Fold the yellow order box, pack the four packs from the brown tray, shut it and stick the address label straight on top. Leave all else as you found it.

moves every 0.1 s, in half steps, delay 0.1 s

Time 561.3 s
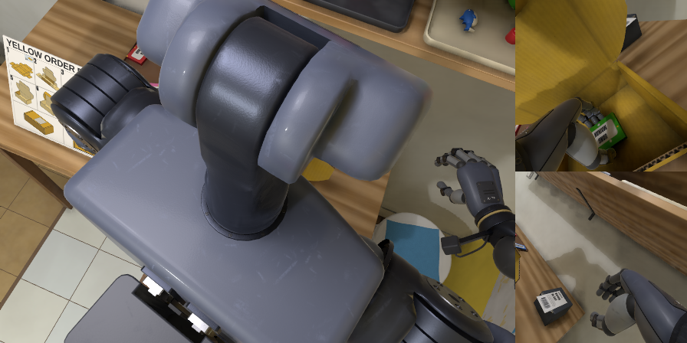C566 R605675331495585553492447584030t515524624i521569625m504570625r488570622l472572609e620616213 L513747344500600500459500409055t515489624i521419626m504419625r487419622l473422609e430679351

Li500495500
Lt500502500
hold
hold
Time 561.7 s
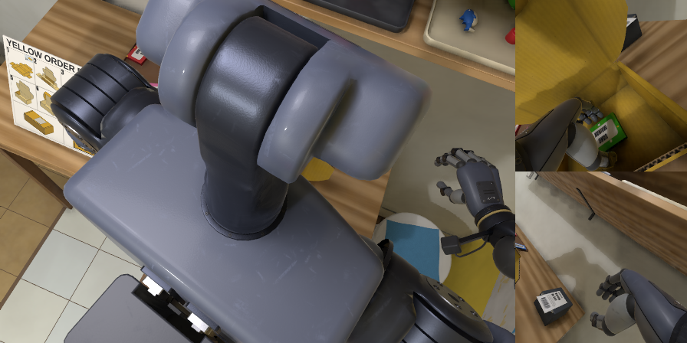C566 R605675331495585553492447584030t515524624i521569625m504570625r488570622l472572609e620616213 L513747344500600500459500409067t515494624i521413626m504412625r487411622l473411609e430679351

hold
L500450500
L498402501500498500500e487488517
L477396505500490500500e480482517
L451412512500482500500
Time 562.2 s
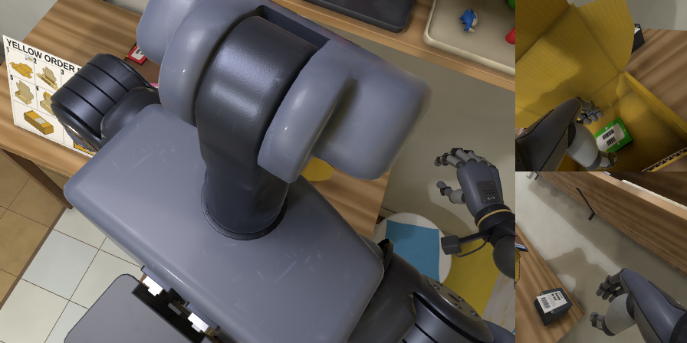C566 R605675331495585553492447584030t515524624i521569625m504570625r488570622l472572609e620616213 L512736344500600500460500408067t515494624i521413626m504412625r487411622l473411609e428678353

L418440522500472500500
L393468533500464500500
L384482536500462500500e417436511
L386484540500462500500t500501500i500499500e424426518
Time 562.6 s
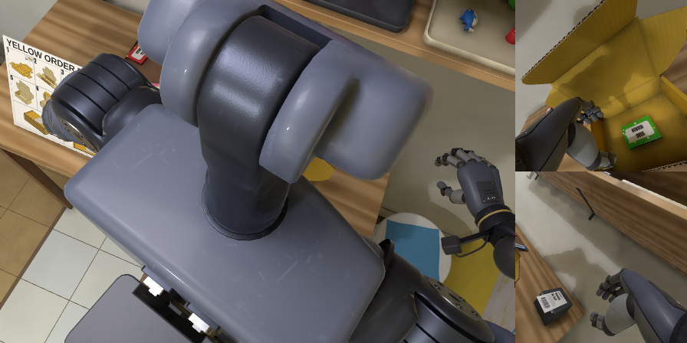C566 R605675331495585553492447584030t515524624i521569625m504570625r488570622l472572609e620616213 L496722349500600500479500402067t515494624i521413626m504412625r487411622l473411609e415669354

L396488557501460502500e436420525
L407494574499460503500e449416531
L419498590498460501500e463418535
L435500601500460500500m500499500l499498499e477428535
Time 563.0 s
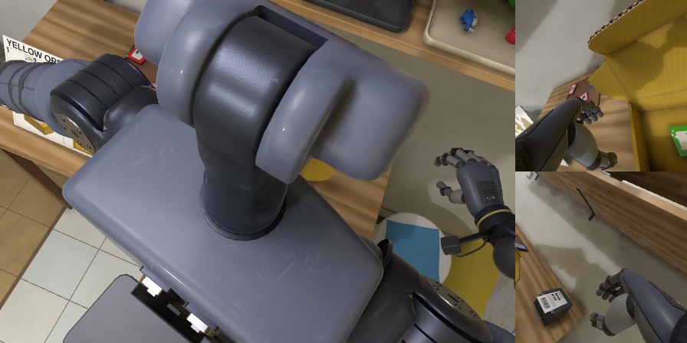C566 R605675331495585553492447584030t515524624i521569625m504570625r488570622l472572609e620616213 L473720361500600500509500400068t515495624i521412626m504412625r487411622l473411609e400651360

L459504610501462502500
L481506615501462502500
L498510619501460502500
L509514621500462500500i500499500r500499500l499496499
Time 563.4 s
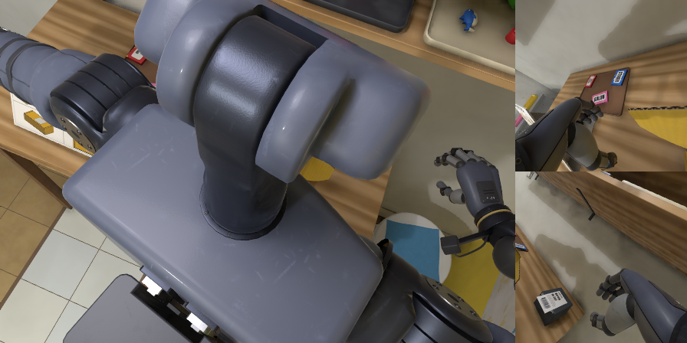C566 R605675331495585553492447584030t515524624i521569625m504570625r488570622l472572609e620616213 L463721385500600500538500407068t515495624i521412626m504411625r487411622l473413610e398641367

L513516621500462500500
L515514620501462502500e557548524
L517514619501462502500e566546527
L518514618502462499500t500501500m500499500
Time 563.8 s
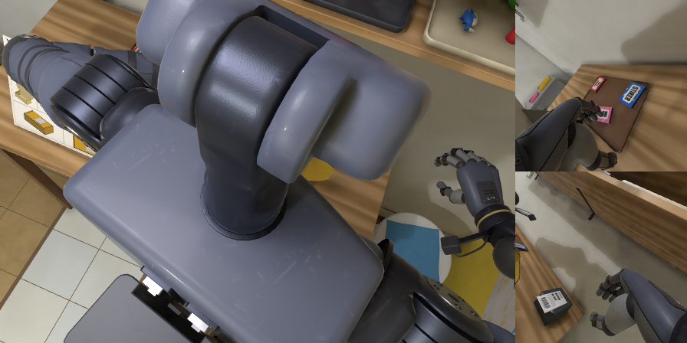C566 R605675331495585553492447584030t515524624i521569625m504570625r488570622l472572609e620616213 L465724412500600499564500423069t515495624i521411626m504411625r487411622l472409609e408650371

L516514617503464501500
L511516610501466502500
L509532576501476502500
L508548540503488501500
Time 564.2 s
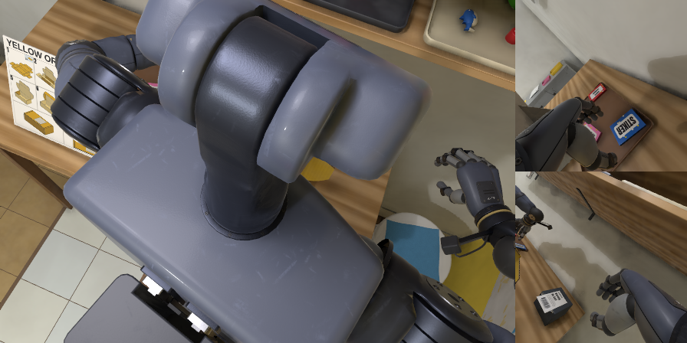C566 R605675331495585553492447584030t515524624i521569625m504570625r488570622l472572609e620616213 L469727438500600499583499444070t515496624i521411626m504411625r487411622l472409609e427659377

L502534515503496501500
hold
hold
hold
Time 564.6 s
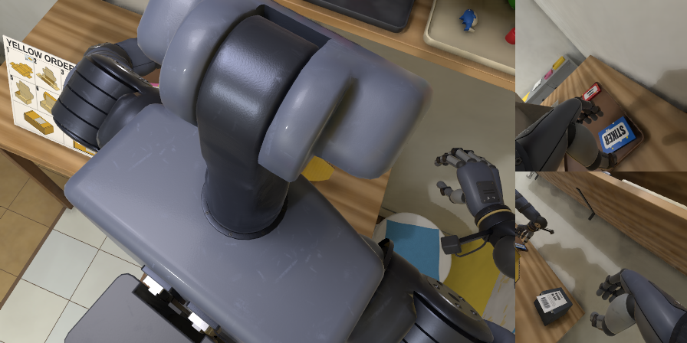C566 R605675331495585553492447584030t515524624i521569625m504570625r488570622l472572609e620616213 L470734443500600499586499449070t515496624i521411626m504411625r487410622l472409609e435662378

hold
L500502500
L499512498t500498500m500501500r500501500l500501500
L496532500t500491500i499503500m500502500
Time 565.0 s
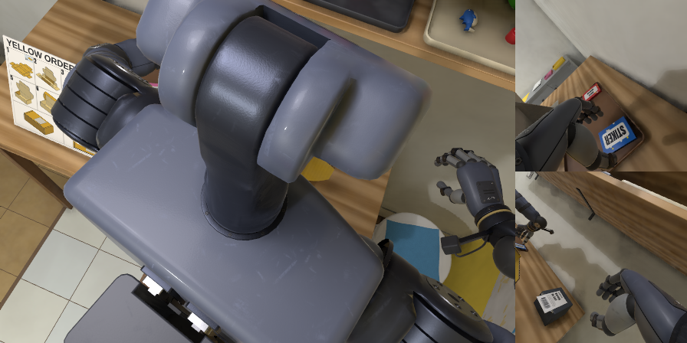C566 R605675331495585553492447584030t515524624i521569625m504570625r488570622l472572609e620616213 L470734443500600500586500449070t515496624i521411626m504411625r487410622l472409609e434662378

L494546501t500497500i499500500m500501500r500502500l500501500
L496546505t500491500i500505500m500503500
L496536505t500503500i500500499m500501500
L499526503
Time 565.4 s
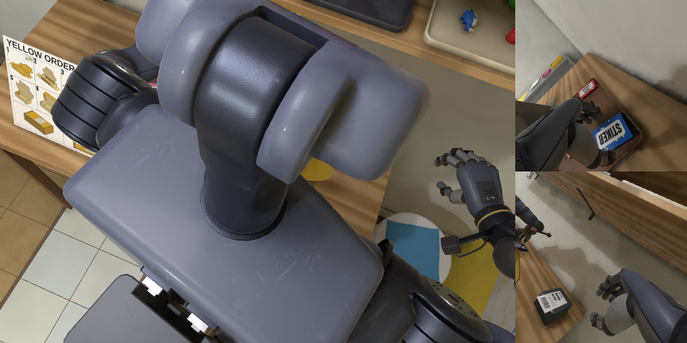C566 R605675331495585553492447584030t515524624i521569625m504570625r488570622l472572609e620616213 L469743444500600500586500449063t515490624i521413626m504412625r487412622l472410609e438665377

L500516500i500498500
Lt500503500
hold
Lt500497500i500505500m500504500r500504500l500506501
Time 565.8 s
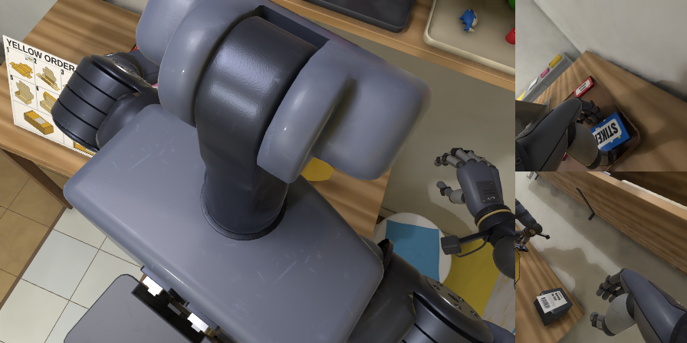C566 R605675331495585553492447584030t515524624i521569625m504570625r488570622l472572609e620616213 L469746444500600500586500449064t515492625i521412625m504413625r487412622l472410609e440666377

Lt500496500i500510500m500505500r500510500l500507501
Lt500496500i500505500m500505500r500505500l500506500
Lt500496500i500505500m500505500r500505500l500504500
Lt500496500i500503500m500505500l500503500
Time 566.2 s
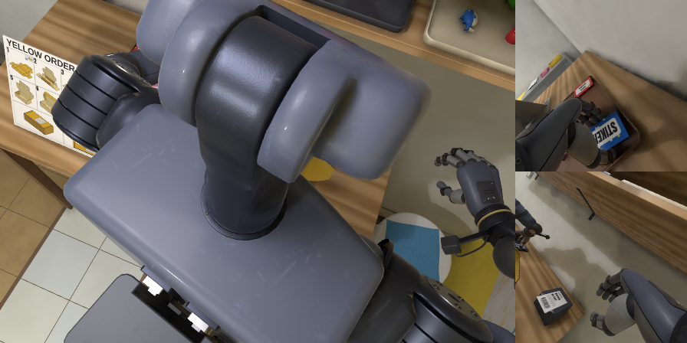C566 R605675331495585553492447584030t515524624i521569625m504570625r488570622l472572609e620616213 L469747444500600500586500449055t515489625i521420625m504417625r487420622l473417610e440666376

Lt500501500
L500500500t500493499m500501499r500504500l500504500
Lt501484498i500507499m500502499
L500496500t501477496i500510498m500503499e497494507
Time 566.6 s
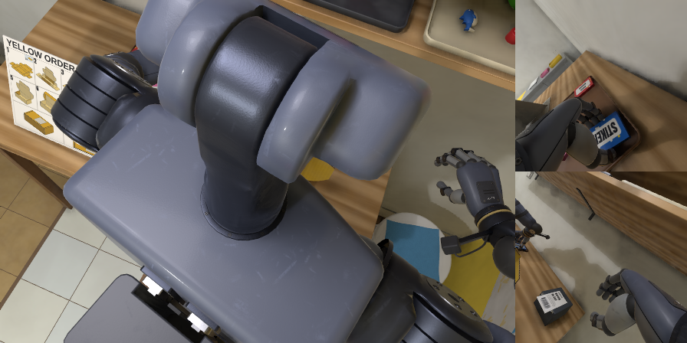C566 R605675331495585553492447584030t515524624i521569625m504570625r488570622l472572609e620616213 L469747444500600500586500449053t515489625i521421626m504421625r487422622l473420609e440666376

L500476500m500504499r500504499
L501456497t500478496i500513498m500507499l500503500
L500450493t500480497
L503450489t500481497i500512498
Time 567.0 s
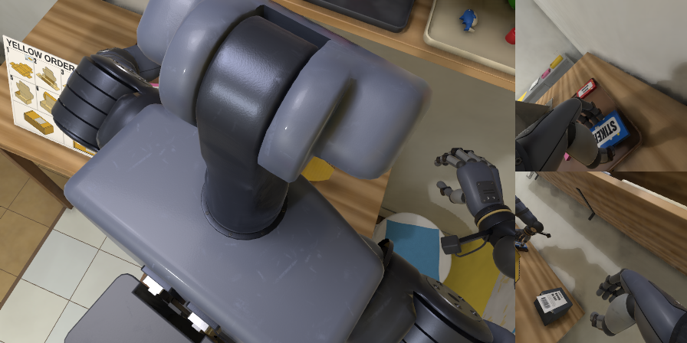C566 R605675331495585553492447584030t515524624i521569625m504570625r488570622l472572609e620616213 L469742444500600500586500449049t516485624i521421625m504421625r487422622l473423609e437664378

L503450486t499482498i500511499m501505499
L506454487t499484498i500510499r501503500
L505474492t499485498i500509499
L501492497t500486498i500508499m500504499r500502500
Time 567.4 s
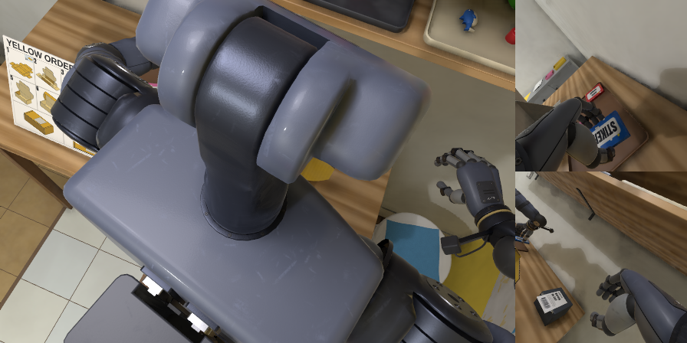C566 R605675331495585553492447584030t515524624i521569625m504570625r488570622l472572609e620616213 L470731441500600500586500449050t516486624i521422625m504422625r487423622l473425609e432661378

Li499507499
Lt500487498
L498498492500502500500m500503500
L487484459500516500500
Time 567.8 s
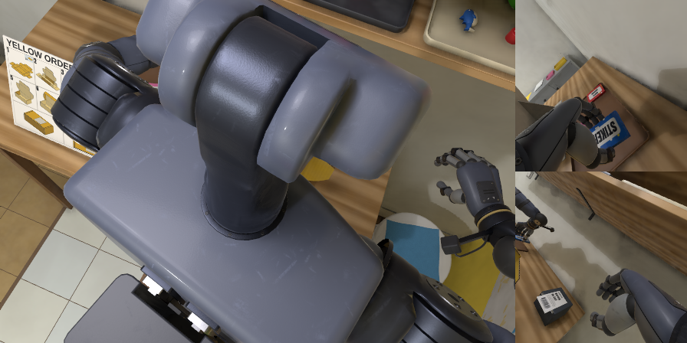C566 R605675331495585553492447584030t515524624i521569625m504570625r488570622l472572609e620616213 L470730441500600500586500449050t515487624i521422625m504421625r487423622l473425609e431661378

L472468421500530500500e406462478
L464460400500536500500e393442474
L462462392500538500500e400432475
L470468390499538498500e415428477
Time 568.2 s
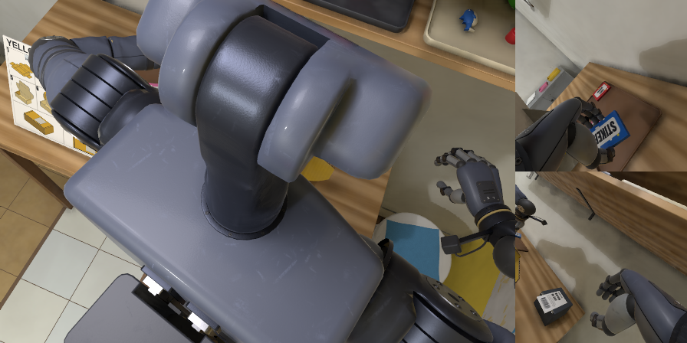C566 R605675331495585553492447584030t515524624i521569625m504570625r488570622l472572609e620616213 L464723423500600501572501431050t515486624i521421625m504421626r487423622l473425609e415654374

L479474389497538499500e432428481
L491482386498538501500e453442484
L503488383498538501500e470464486
L515492387497538499500e482486485
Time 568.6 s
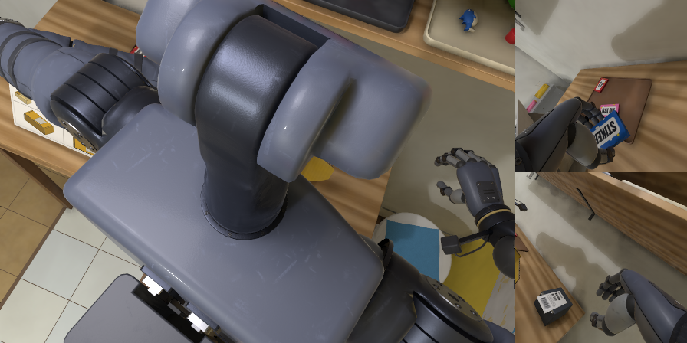C566 R605675331495585553492447584030t515524624i521569625m504570625r488570622l472572609e620616213 L460718398500600501549501413050t515486624i521421625m504421626r487423622l473425609e399639369

L523494392499538498500e491506482
L533496393500538500500t499486499m500505499e499528479
L544500396500538500500
L558502403500538500500
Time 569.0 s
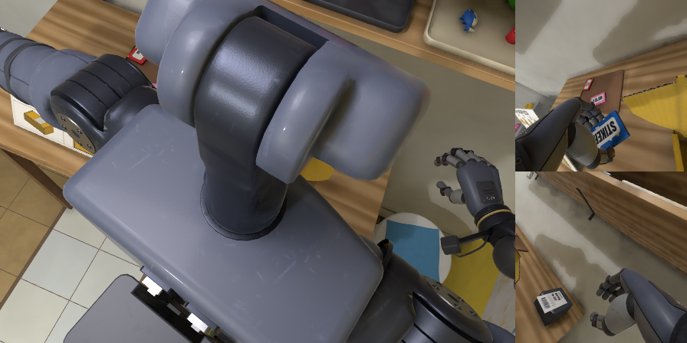C566 R605675331495585553492447584030t515524624i521569625m504570625r488570622l472572609e620616213 L466717374500600500522501402050t515486624i521421625m504421626r487423622l473425609e397640365

L571506409498538501500
L586510426497538499500t500487499
L598512442499538498500t501488499m500504499e559580478
L604512455500538500500e572576487
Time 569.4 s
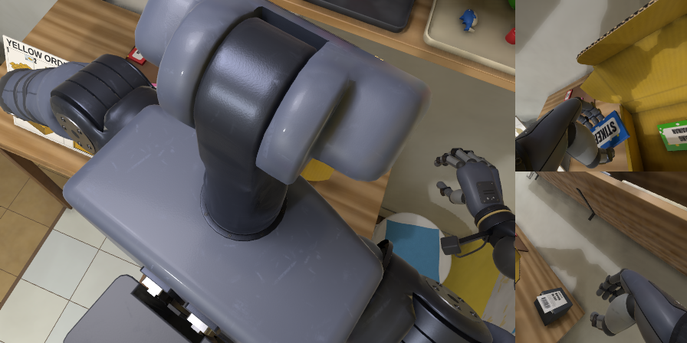C566 R605675331495585553492447584030t515524624i521569625m504570625r488570622l472572609e620616213 L483718355500600500492500400050t515486625i521421625m504421626r487423622l473425609e403657357

L606514463500536500500e576568491
L604526467499534498500e577556492
L594542470499532498500e570544495
L560572479499520498500e546530491
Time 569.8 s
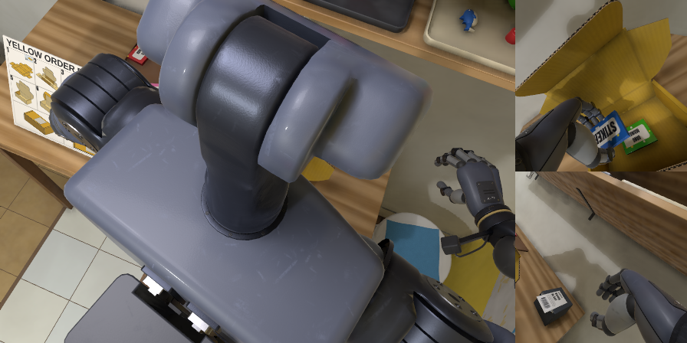C566 R605675331495585553492447584030t515524624i521569625m504570625r488570622l472572609e620616213 L506723347500600500466500406050t515487625i521422625m504421626r487423622l473425609e420673354

L526594489499508498500t500487498e522516486
L506586499
L498562504t500490499i500506500m500503499
L495534503500500500500t500497500i500502500m500501500
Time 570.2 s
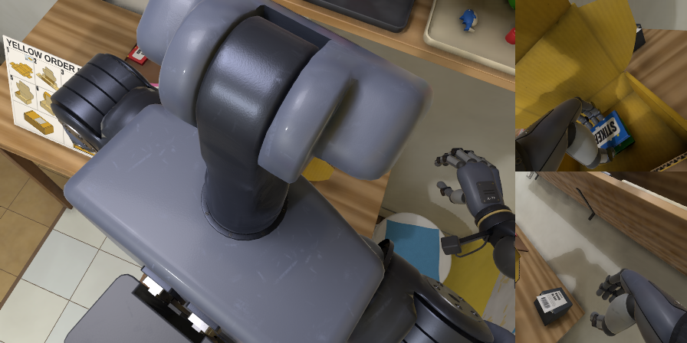C566 R605675331495585553492447584030t515524624i521569625m504570625r488570622l472572609e620616213 L512741345500600500459500409050t515487624i520421625m504421626r487424622l473425609e428678352

Lt500501500i500499500m500499500r500499500l500499500
Lt500502500i500498500m500498500r500497500l500497500
Lt500503500i500497500m500496500r500496500l500496500
Lt500504500i500496500m500496500r500495500l500495500
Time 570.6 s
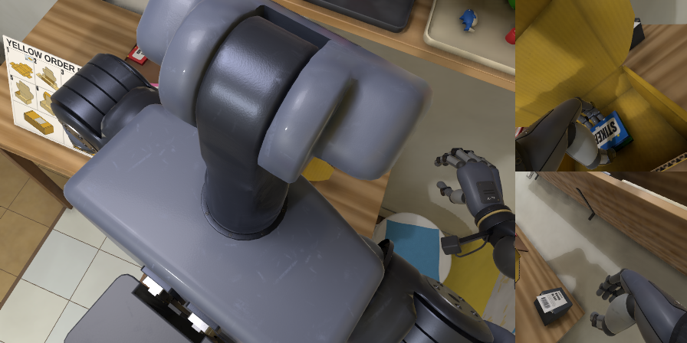C566 R605675331495585553492447584030t515524624i521569625m504570625r488570622l472572609e620616213 L512743345500600500459500409054t515489624i521419625m504419626r487422622l473423609e428678351

Lt500506500i500493500m500493500r500490500l500487500
Lr500492500
Lt500502500
hold
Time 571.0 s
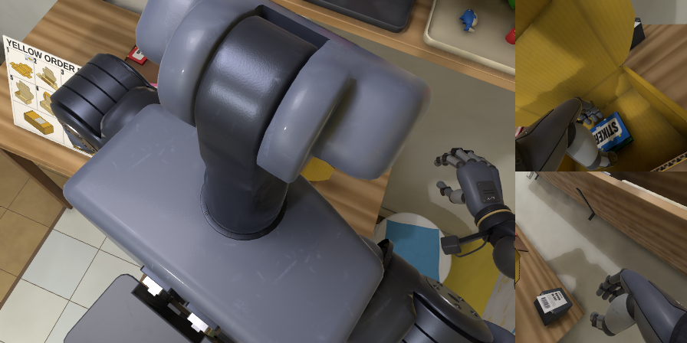C566 R605675331495585553492447584030t515524624i521569625m504570625r488570622l472572609e620616213 L512743345500600500459500409067t515494625i521413625m504412626r487412622l473411609e428678351

hold
hold
L499450498
L492404498500498500500t500501500r500499500l499497499e488488515
L462406507500488500500e468478517
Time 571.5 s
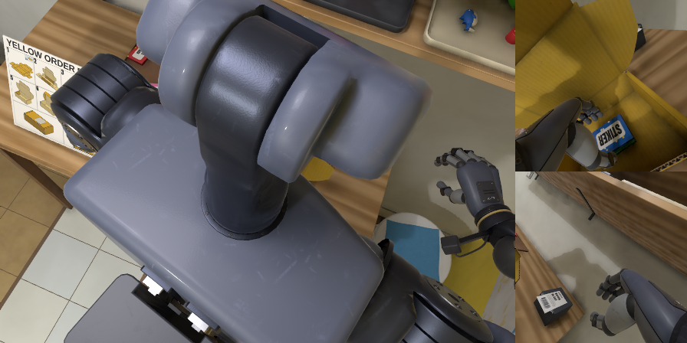C566 R605675331495585553492447584030t515524624i521569625m504570625r488570622l472572609e620616213 L512736345500600500459500409067t515494625i521412625m504412626r487412622l473412609e427678352

L430428520500480500500t500501500i500498500m500499500r500498500e446464512
L406452527498474501500t500501500r500499500e429450511
L394470530500470500500t500502500m500498500r500498500l500497499e422438510
L390480535500466500500e422428515
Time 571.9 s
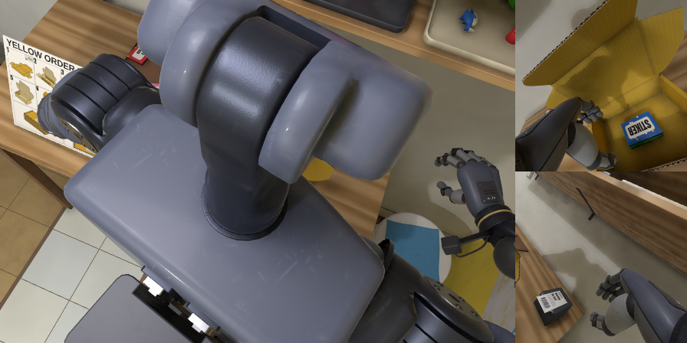C566 R605675331495585553492447584030t515524624i521569625m504570625r488570622l472572609e620616213 L496722349500600500475500403070t515495625i521411625m504411626r487410622l473411609e416670355

L395484543501466502500t500502500i500498500m500498500r500498500l500497499e431420521
L408490561501468502500
L421496577500468500500t500502500i500498500m500498500l500498499
L430498588500466500500r500499500
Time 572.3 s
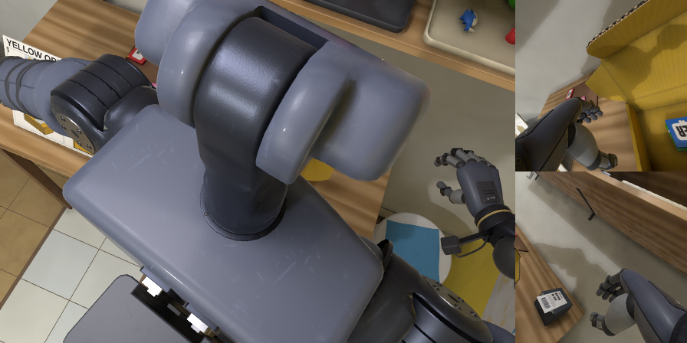C566 R605675331495585553492447584030t515524624i521569625m504570625r488570622l472572609e620616213 L474719361501600500500500400073t515497625i521409626m504409626r487408622l473407608e400652360

L437500595501466502500t500502500i500498500m500498500r500498500l500498499
L442506601501468502500l499497499
L448512607500468500500m500498500r500498500
L453514611500468500500t500501500i500499500l499497499
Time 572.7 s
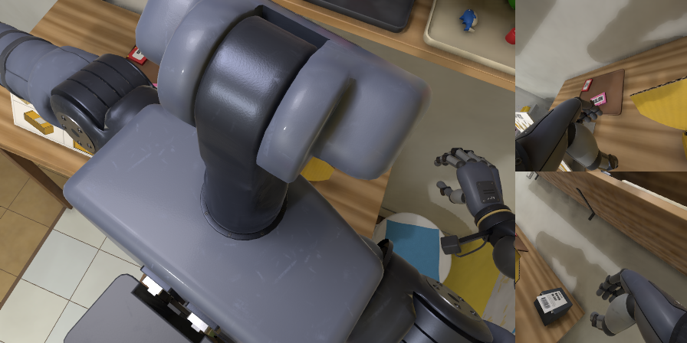C566 R605675331495585553492447584030t515524624i521569625m504570625r488570622l472572609e620616213 L460720383500600500525500403077t515499625i521407626m504407626r487407622l473407608e395636366

L459514612500468500500t500502500i500498500r500498500l500498499
L459514610501468502500
L457516606501468502500m500498500l500498499e513506513
L457520606500470500500i500499500
